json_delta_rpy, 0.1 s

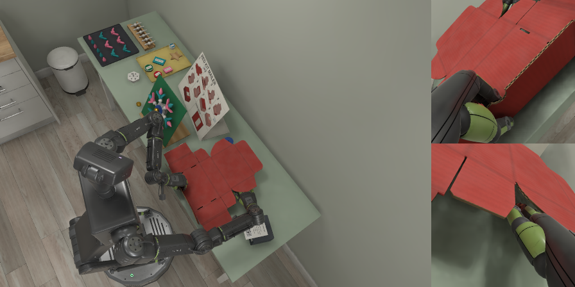R 633 -123 847, 14 10 -98, 9 99 12, 30, tips 55 104 74, 27 143 97, 5 154 101, -18 145 97, -40 123 85. L 339 49 881, 12 -9 -99, -99 9 -13, 0, tips 15 -40 124, 20 -53 126, 4 -51 126, -12 -46 120, -28 -49 109. Base. Camera 159 -472 2444, 25 40 -88, 92 -37 10

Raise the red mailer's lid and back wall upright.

{"right": {"position": {"x": -0.2, "y": -1.1, "z": 0.6}, "middle": {"middle_x": -1.0, "middle_y": -1.0, "middle_z": 0.0}}, "left": {"position": {"x": -0.2, "y": -0.3, "z": -3.0}, "rotation": {"roll": 1.1, "pitch": -0.1, "yaw": 0.4}}}
